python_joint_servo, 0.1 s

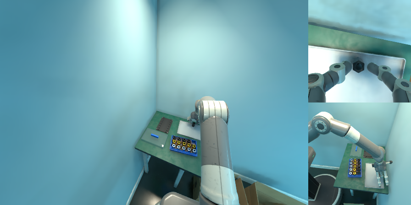R joints -11 53 -14 76 1 44 70, 788 23 863, 24 -4 -97, 6 -100 5, 30, tips 0 -28 176, 30 124 157, 0 26 178, -30 125 157. Torso joints 755. Base. Camera 22 184 1638, 75 25 -62, 32 -95 0
arm.servo_j([-0.196, 0.926, -0.236, 1.335, 0.019, 0.768, 1.227])
arm.gripper.move(0.030)
arm.move_thumb(0.000, -0.028, 0.176)
arm.move_index(0.030, 0.124, 0.157)
arm.move_middle(0.000, 0.026, 0.178)
arm.move_ring(-0.030, 0.125, 0.157)
torso.move(0.755)
base.move(0.000, 0.000, 0.000)

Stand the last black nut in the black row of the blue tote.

arm.servo_j([-0.195, 0.932, -0.235, 1.335, 0.022, 0.759, 1.229])
arm.move_index(0.030, 0.124, 0.158)
arm.move_middle(0.000, 0.025, 0.178)
